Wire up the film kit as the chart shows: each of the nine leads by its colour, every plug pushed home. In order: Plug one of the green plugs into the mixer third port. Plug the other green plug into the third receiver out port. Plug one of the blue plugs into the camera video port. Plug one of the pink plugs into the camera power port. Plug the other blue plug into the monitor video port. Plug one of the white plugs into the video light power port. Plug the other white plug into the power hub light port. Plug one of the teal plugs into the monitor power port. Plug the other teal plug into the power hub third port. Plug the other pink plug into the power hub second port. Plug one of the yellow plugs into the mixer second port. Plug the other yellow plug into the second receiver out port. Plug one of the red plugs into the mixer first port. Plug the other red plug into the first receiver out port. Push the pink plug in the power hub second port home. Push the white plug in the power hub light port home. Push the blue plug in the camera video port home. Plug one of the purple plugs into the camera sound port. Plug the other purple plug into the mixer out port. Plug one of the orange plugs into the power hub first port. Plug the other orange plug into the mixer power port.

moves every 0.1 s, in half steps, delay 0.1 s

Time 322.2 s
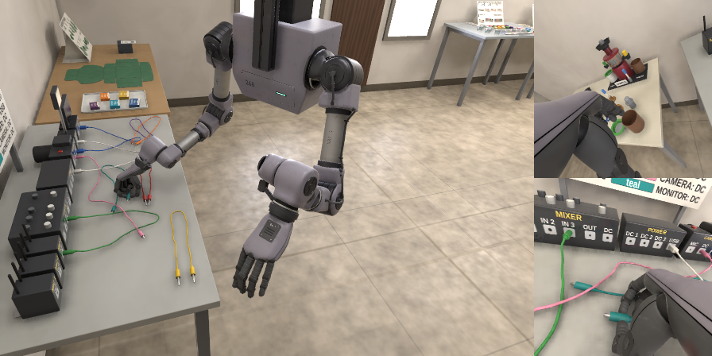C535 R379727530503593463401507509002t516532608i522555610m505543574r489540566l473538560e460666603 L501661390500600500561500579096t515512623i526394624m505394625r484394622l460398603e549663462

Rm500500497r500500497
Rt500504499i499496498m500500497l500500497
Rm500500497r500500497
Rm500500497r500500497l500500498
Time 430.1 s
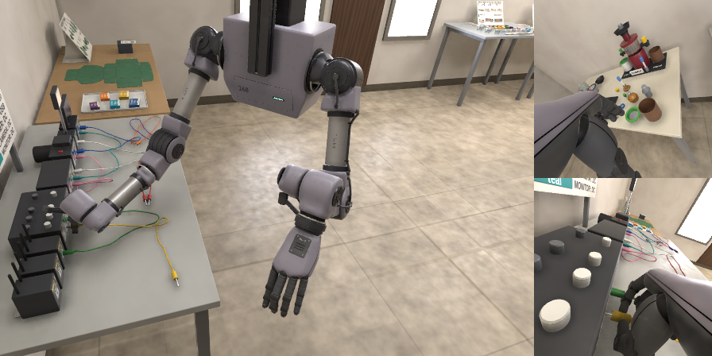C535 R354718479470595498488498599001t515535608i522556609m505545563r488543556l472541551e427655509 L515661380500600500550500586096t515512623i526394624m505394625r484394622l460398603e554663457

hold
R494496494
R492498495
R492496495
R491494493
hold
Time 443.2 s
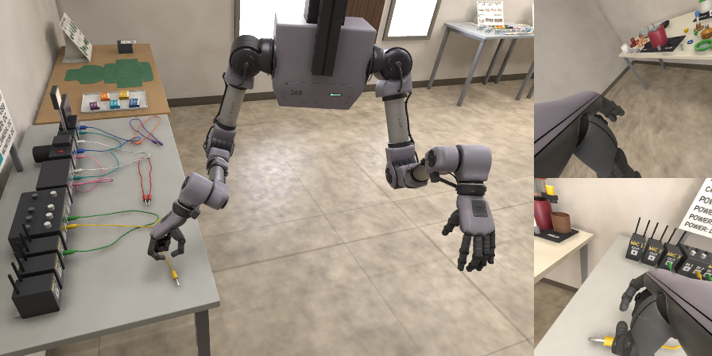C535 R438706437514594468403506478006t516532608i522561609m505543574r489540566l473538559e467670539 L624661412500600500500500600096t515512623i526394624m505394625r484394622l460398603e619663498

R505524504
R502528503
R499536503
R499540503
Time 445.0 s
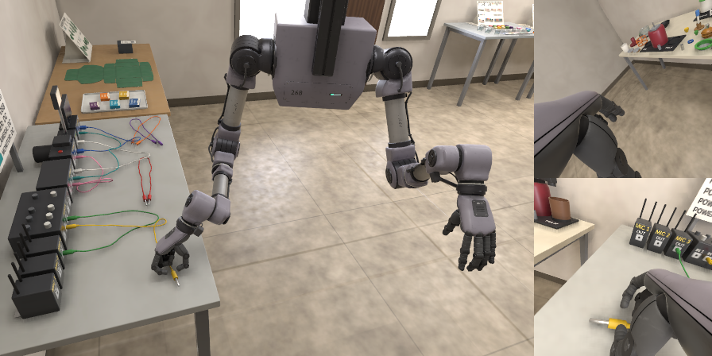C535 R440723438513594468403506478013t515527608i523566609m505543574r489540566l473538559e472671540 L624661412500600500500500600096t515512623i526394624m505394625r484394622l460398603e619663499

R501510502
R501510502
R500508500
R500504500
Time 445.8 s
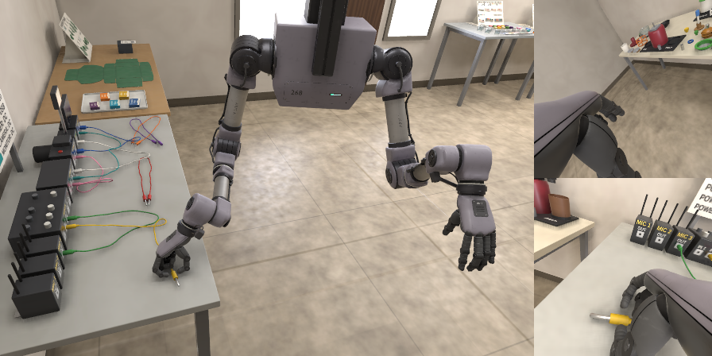C535 R440725438513594468403506478013t515527608i523566609m505543574r489540566l473538559e472671540 L624661412500600500500500600096t515512623i526394624m505394625r484394622l460398603e619663499

R500504500
hold
R498504501
R498504501
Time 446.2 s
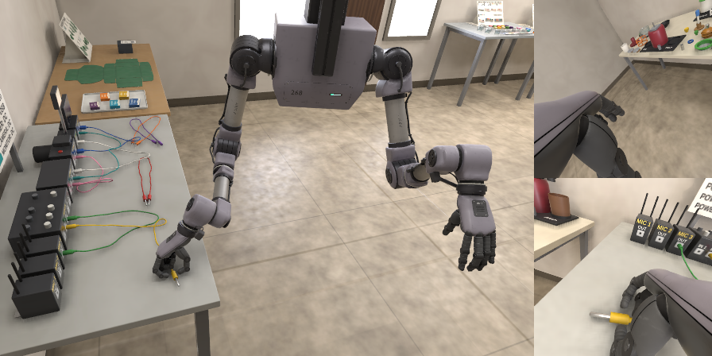C535 R440726438513594468403506478013t515527608i523566609m505543574r489540566l473538559e472671539 L624661412500600500500500600096t515512623i526394624m505394625r484394622l460398603e619663499

hold
R500502500
hold
R502502499
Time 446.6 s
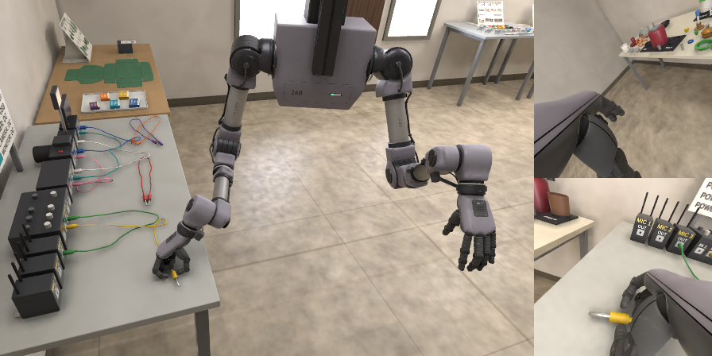C535 R440727438513594468403506478013t515527608i523566609m505543574r489540566l473538559e472671539 L624661412500600500500500600096t515512623i526394624m505394625r484394622l460398603e619663499

R503504501
R501506502
R498506501
hold
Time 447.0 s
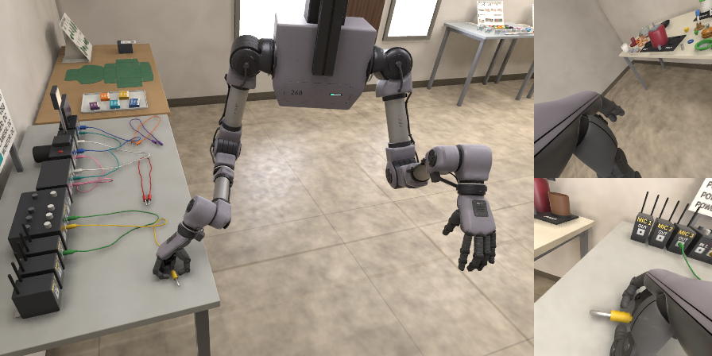C535 R440727438513594468403506478012t516527608i523566609m505543574r489540566l473538559e473671539 L624661412500600500500500600096t515512623i526394624m505394625r484394622l460398603e619663499

R500500500t500499501i500501501
hold
hold
Ri500501501
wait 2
Rt500503500i500497500
Rt500505500i500495500
hold
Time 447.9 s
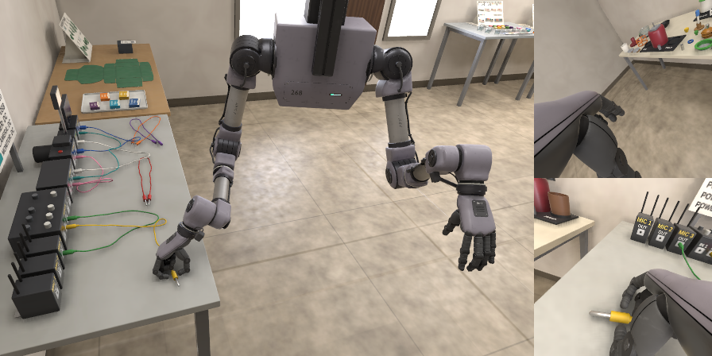C535 R440727438513594468403506478011t516527608i523565610m505543574r489540566l473538559e473671539 L624661412500600500500500600096t515512623i526394624m505394625r484394622l460398603e619663499

Ri500495500
Ri500495500
R500502500t500502500i500495500
Rt499503500i499495500
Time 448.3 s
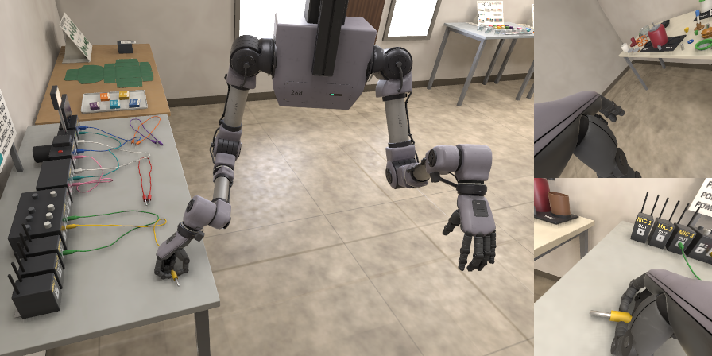C535 R440727438513594468403506478004t516531608i522558610m505543574r489540566l473538559e473671539 L624661412500600500500500600096t515512623i526394624m505394625r484394622l460398603e619663499

Rt500499500i500499500
Rt500502499i500498498m500500499r500500499l500500499
Rt500503498i500497497m500500497r500500497l500500497
Rt500505499i500496498
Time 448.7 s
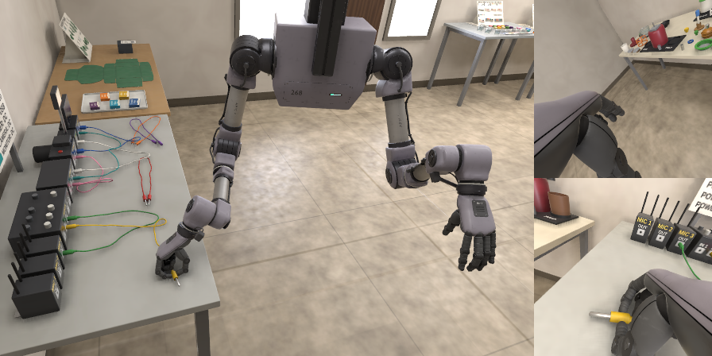C535 R440727438513594468403506478004t516531608i522557609m505543574r489540566l473538559e473671539 L624661412500600500500500600096t515512623i526394624m505394625r484394622l460398603e619663499

Rt500503499i500497499m500500497r500500497
Rt500502500i500498500m500500497r500500497l500500498
R500498500t501505499i500495498m500500497r500501498l500501498
R500490500t501508497i499492496m500500497r500501498
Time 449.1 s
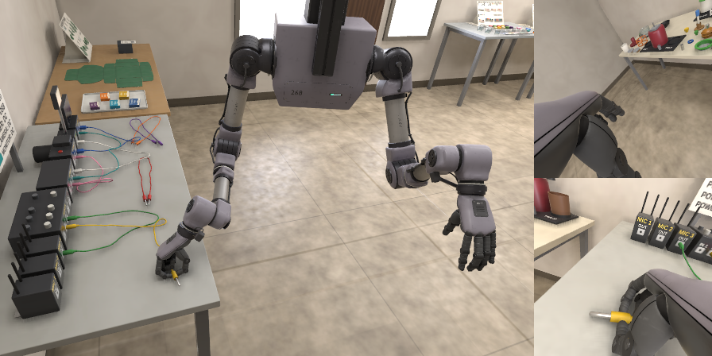C535 R440727438513594468403506478003t516532608i522556609m505543570r489540561l473538556e473671539 L624661412500600500500500600096t515512623i526394624m505394625r484394622l460398603e619663499

R500484500m500500497r500501498l500501498
R500482500t501509497i499492496m500500497r500501497l500501498
R499482498m500500497l500501498
R497480499t502509497r500501498l500501498
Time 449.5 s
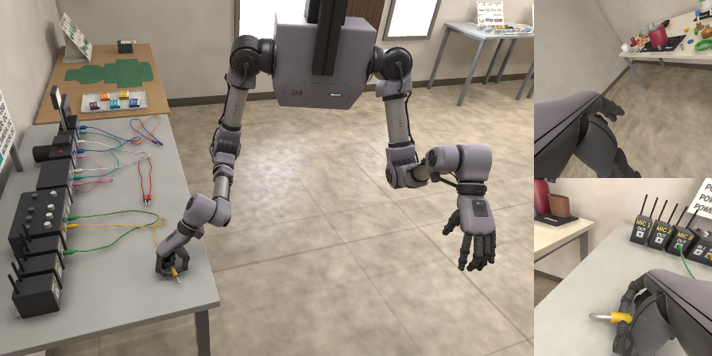C535 R440724438513594468403506478001t515533608i522555609m505543566r488542558l473539553e472671540 L624661412500600500500500600096t515512623i526394624m505394625r484394622l460398603e619663499

R498484501m500501498r500501498l500501498
R500492500
R500498500
hold
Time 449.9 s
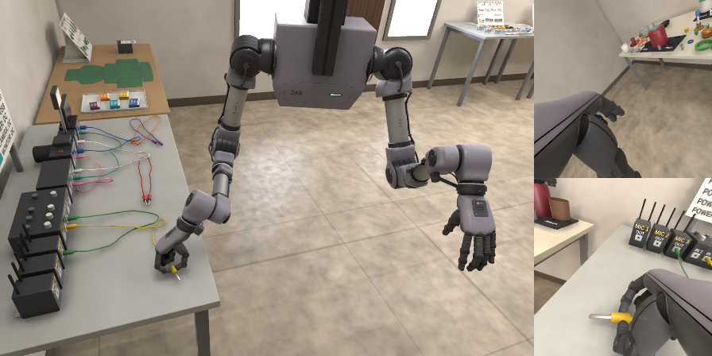C535 R440721438513594468403506478001t515533608i522556609m505544563r488543556l472540551e471671540 L624661412500600500500500600096t515512623i526394624m505394625r484394622l460398603e619663499

hold
R501492497500504500500
R501480495499508498500
R503468489501516497500
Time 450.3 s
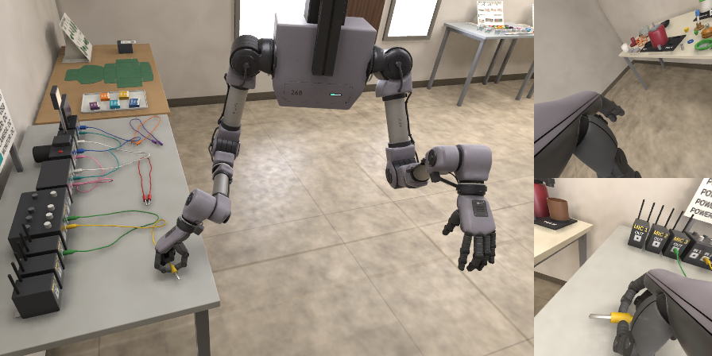C535 R440719438513594467402507481002t515533608i522556609m505544563r488543556l472540551e472671539 L624661412500600500500500600096t515512623i526394624m505394625r484394622l460398603e619663499

R504462486502522496500
R506462483501526495500t503510496i499491495m500501499
R506466483500528496500
R507472484500528496500t503508496
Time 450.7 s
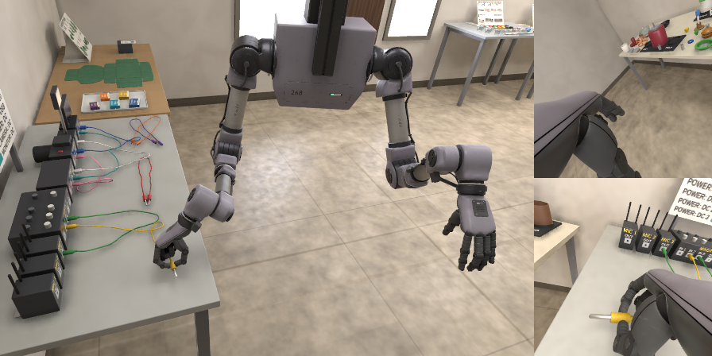C535 R441711434510593466400510499002t515533608i522556609m505545563r488543556l472540551e475672532 L624661412500600500500500600096t515512623i526394624m505394625r484394622l460398603e619663499

R508480486500530493500
R510484485500530493500
R510486482500528493500
R514488485500528493500
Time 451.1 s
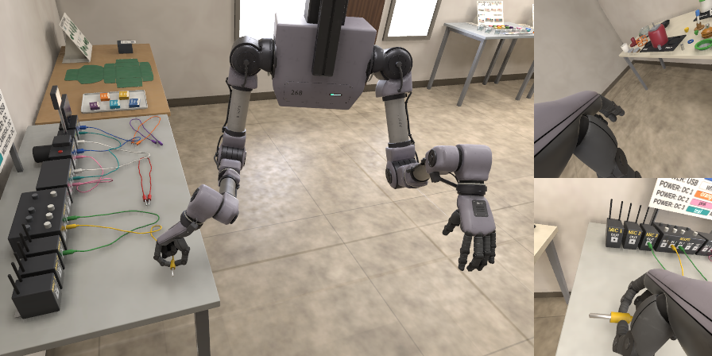C535 R443708431507593464403515521002t515533608i522555609m505545562r488543556l472540551e479672523 L624661412500600500500500600096t515512623i526394624m505394625r484394622l460398603e619664499

R515488486500530493500
R516490488501530495500
R519490489501530495500
R521492488501528495500
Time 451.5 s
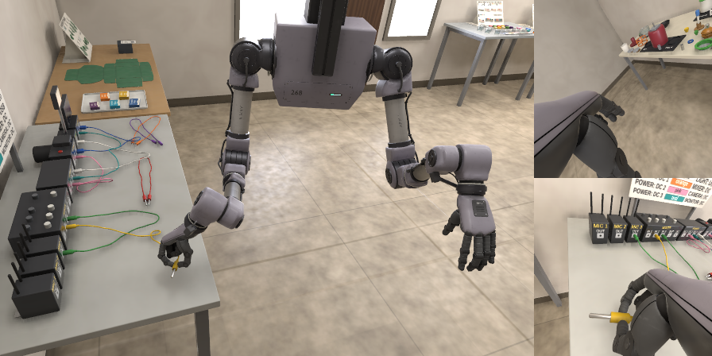C535 R446705428503593463411520542002t515533608i522555609m505545562r488543556l472540551e483671514 L624661412500600500500500600096t515512623i526394624m505394625r484394622l460398603e619664499

R519494489500528496500
R519496489500526496500
R520498491501524497500
R515500494501518497500
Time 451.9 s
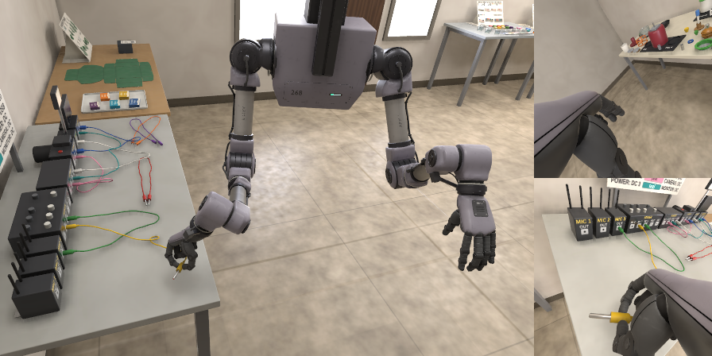C535 R450704426498593463422522558002t515533608i522555609m505545562r488543556l472540551e488669507 L624661412500600500500500600096t515512623i526394624m505394625r484394622l460398603e619664499

R510500497501512497500
R506500499
R503502501500502500500
hold
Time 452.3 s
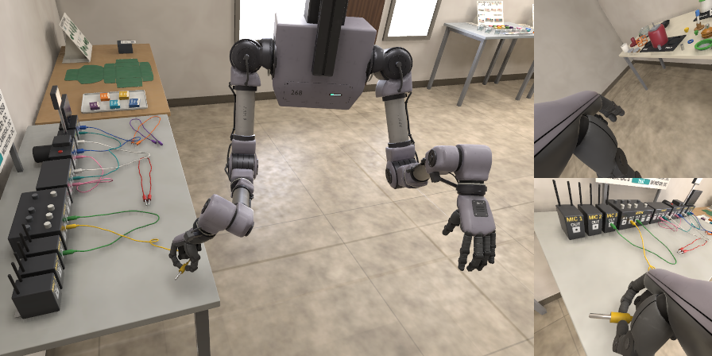C535 R452704426497593463426523563002t515533608i522555609m505545562r488543556l472540551e489669506 L624661412500600500500500600096t515512623i526394624m505394625r484394622l460398603e619663499

R500500500
hold
B502496492
B507488478
B511479461
